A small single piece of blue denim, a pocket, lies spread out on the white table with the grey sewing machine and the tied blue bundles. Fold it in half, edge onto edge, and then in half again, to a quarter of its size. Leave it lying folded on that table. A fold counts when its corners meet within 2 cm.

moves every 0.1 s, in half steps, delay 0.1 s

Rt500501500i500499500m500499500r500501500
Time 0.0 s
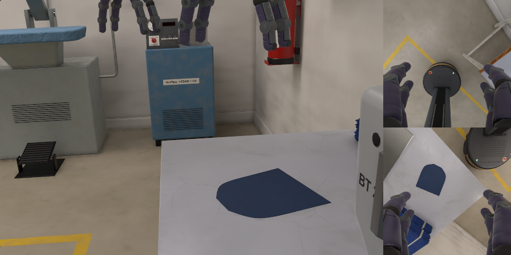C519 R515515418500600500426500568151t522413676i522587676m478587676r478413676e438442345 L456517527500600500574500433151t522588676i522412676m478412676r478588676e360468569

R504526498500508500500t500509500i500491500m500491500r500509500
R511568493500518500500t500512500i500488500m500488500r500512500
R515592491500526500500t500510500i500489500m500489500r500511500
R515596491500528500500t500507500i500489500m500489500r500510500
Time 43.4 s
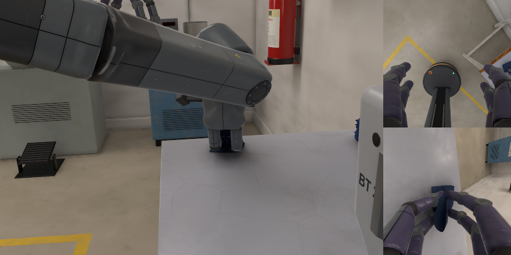C519 R516573452510578562513437577000t522490675i522509674m478509674r478490675e443495332 L456517527500600500574500433151t522588676i522412676m478412676r478588676e360468569

hold
hold
hold
hold
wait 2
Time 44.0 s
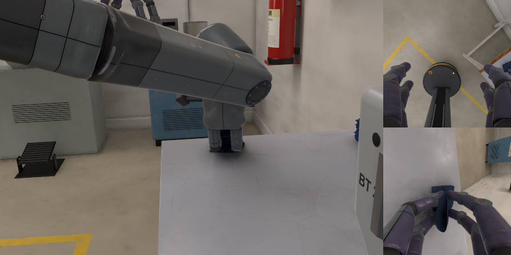C519 R516573452510578562513437577000t522490675i522509674m478509674r478490675e443495332 L456517527500600500574500433151t522588676i522412676m478412676r478588676e360468569

hold
hold
hold
hold
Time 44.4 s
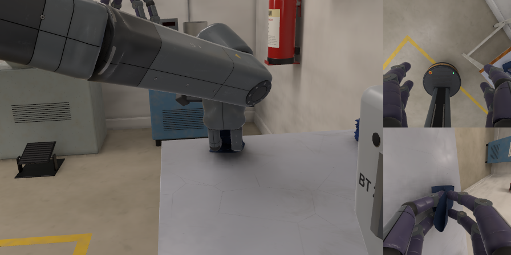C519 R516573452510578562513437577000t522490675i522509674m478509674r478490675e443495332 L456517527500600500574500433151t522588676i522412676m478412676r478588676e360468569

hold
hold
hold
hold
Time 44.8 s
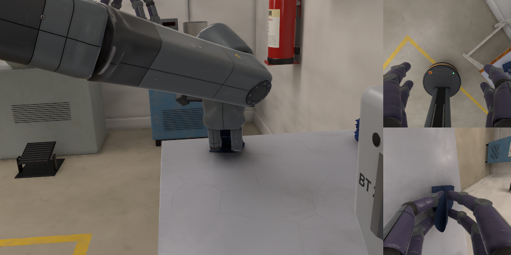C519 R516573452510578562513437577000t522490675i522509674m478509674r478490675e443495332 L456517527500600500574500433151t522588676i522412676m478412676r478588676e360468569

hold
hold
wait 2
R500498498484502502500t500506498i500492497m500492497r500509497
R500496496468502505500t500502499i500498499m500497499r500503499
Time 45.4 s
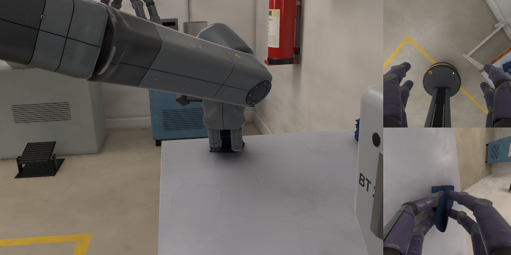C519 R516573451510579561513438577000t522489675i522509674m478509674r478490675e443495332 L456517527500600500574500433151t522588676i522412676m478412676r478588676e360468569

R497496494462500506500t500493500i500508501m500508501r500493500e550478523
R497498492462500506500t500495501m500507501r500494501
R497496488463502508500t500486501i500516502m500515501r500486501
R495496486463504508500t500495501i500506501m500506501r500494501
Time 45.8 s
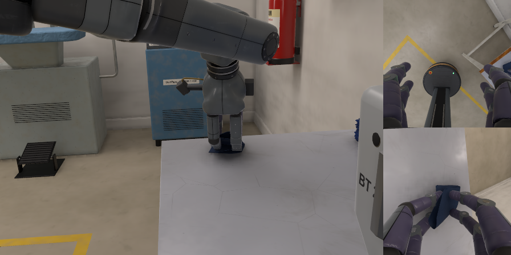C519 R515573449507592538516461591012t522484676i522515675m478515675r478485675e452490336 L456517527500600500574500433151t522588676i522412676m478412676r478588676e360468569

R493498485463504508500t500490500i500511500m500511500r500489500
R493498485463504508500t500497500i500504500m500504500r500496500
R493500487461504508500t500490500i500511500m500511500r500489500
R493502491463504508500t500484500i500516500m500517500r500483500
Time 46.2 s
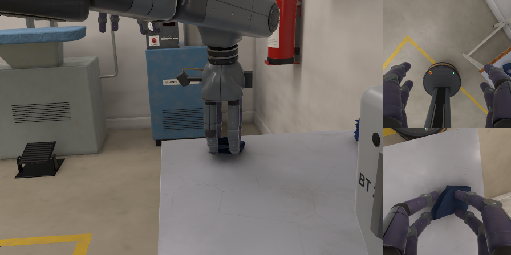C519 R514573445502599512520488597033t522474676i522526676m478526676r478474676e462489343 L456517527500600500574500433151t522588676i522412676m478412676r478588676e360468569

R494506499472504505500t500479500i500521500m500522500r500478500
R496510502482502504500i500516500m500516500r500484500
R498508500490502501500
R498504500496500500500
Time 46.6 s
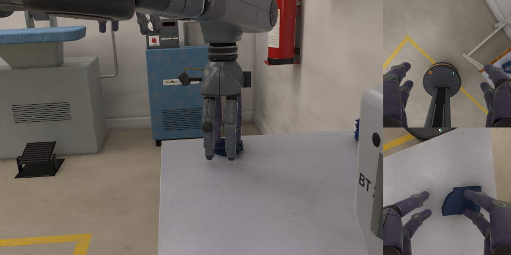C519 R513574443499600494523506597076t522452676i522547676m478547676r478452676e472490352 L456517527500600500574500433151t522588676i522412676m478412676r478588676e360468569

hold
hold
R500476500m500502500
R500452500i500501500
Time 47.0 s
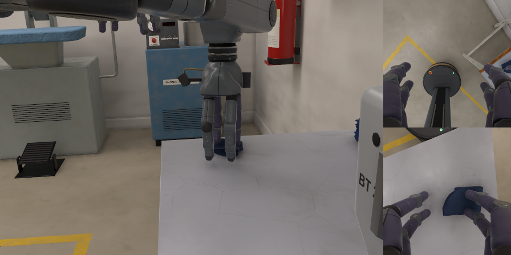C519 R513572443499600493522507597077t522452676i522548676m478548676r478452676e472490352 L456517527500600500574500433151t522588676i522412676m478412676r478588676e360468569

R498440504m500501500
R499438508
R500438516
R500438522
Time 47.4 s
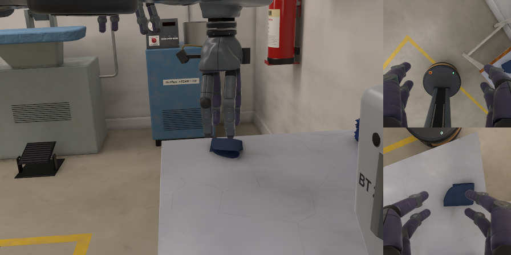C519 R512561445499600494522507597078t522452676i522549676m478549676r478451676e472489351 L456517527500600500574500433151t522588676i522412676m478412676r478588676e360468569

R499434530
R499436532m500499500
R498462520
R499488506
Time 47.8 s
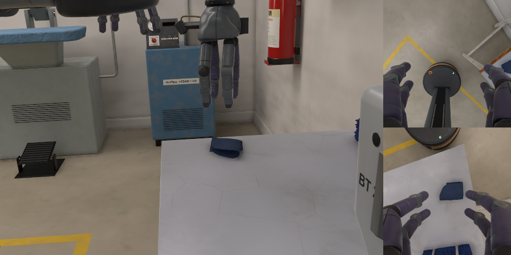C519 R512547451499600494522507597078t522452676i522549676m478549676r478451676e476489356 L456517527500600500574500433151t522588676i522412676m478412676r478588676e360468569

R500500500
hold
hold
hold
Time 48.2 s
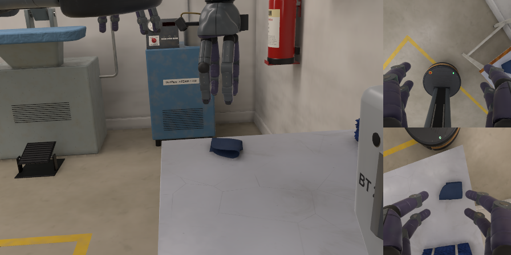C519 R512547451498600493522507597078t522452676i522549676m478549676r478451676e476489356 L456517526500600500574500433151t522588676i522412676m478412676r478588676e360468569

R503538486502500500500t500501500i500498500m500498500r500502500
R505574471504500500500t500509499i500486499m500486499r500514499
R505582467506500499500t500503500i500497500m500497500r500503500e471508469 Le500500500
R504572474508498497500t500509498i500488498m500488498r500512498
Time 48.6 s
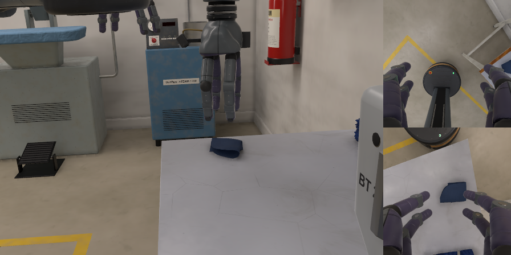C519 R513559446498600496522505597064t522457676i522541676m478541676r478459676e472490352 L456517527500600500574500433151t522588676i522412676m478412676r478588676e360468569

R502560482508498497500t500499500i500503500m500503500r500497500
R499552488506500499500
R499542494t500496501i500506501m500506501r500494501
R502534498
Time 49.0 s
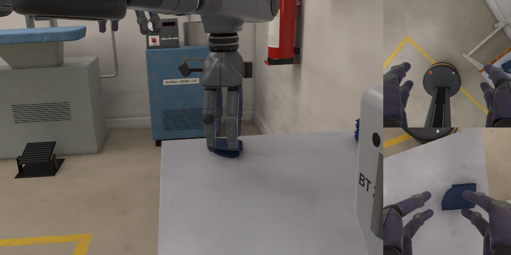C519 R513570444499600499522501598066t522457676i522542675m478542676r478458676e470490349 L456517527500600500574500433151t522588676i522412676m478412676r478588676e360468569

R500526500
R500518500
R500508500
R500502500500496498500
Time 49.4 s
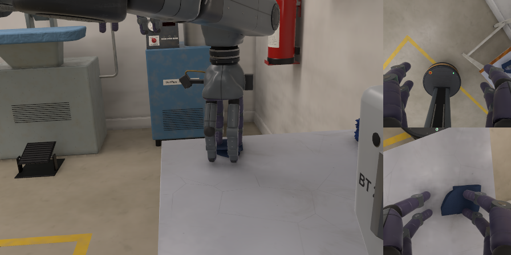C519 R514575444499600500522500598068t522456676i522544676m478543676r478456676e470490349 L456517527500600500574500433151t522588676i522412676m478412676r478588676e360468569

R500504498500480500500
R498502500500462500500m500501500
R498502500500438500500
R498502500498418500500
